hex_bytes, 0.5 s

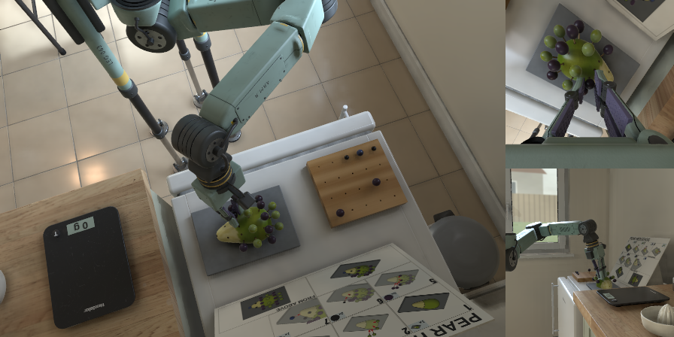R -90 764 164, 11 96 -27, -65 -14 -74, 16. Base. Camera 1699, -6 94 32, 100 6 0

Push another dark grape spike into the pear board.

806806803800800800BDA800800800
